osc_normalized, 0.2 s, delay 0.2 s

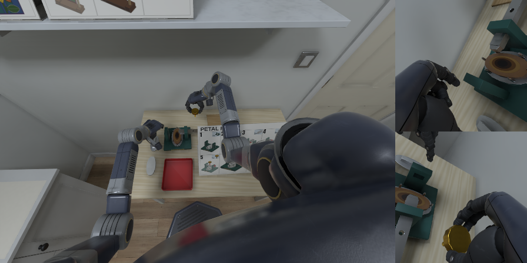R 574 -262 191, 0 0 -100, 65 76 0, 33, tips 15 23 124, 24 70 125, 6 71 125, -11 43 56, -22 41 51. L 564 -23 135, 24 5 -97, -58 81 -10, 58, tips 15 3 124, 15 -96 125, 7 -44 73, -10 -41 64, -21 -39 58. Base. Head -27 57. Camera 97 -33 788, 49 -25 -84, -46 -89 0

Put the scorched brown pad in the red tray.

[0.000, 0.000, 0.000, 0.000, 0.000, 0.000, 0.62, 0.000, 0.000, 0.000, 0.000, 0.000, 0.000, 0.000, 0.000, 0.000, 0.000, 0.000, 0.000, 0.000, 0.000, 0.000, -0.072, -0.115, 0.009, 0.041, -0.146, -0.293, -0.21, 0.000, 0.000, 0.000, 0.000, 0.000, 0.000, 0.000, 0.000, 0.000, 0.000, 0.006, 0.004, 0.000, 0.000, 0.000, 0.000, 0.000, 0.000, 0.000, 0.000]
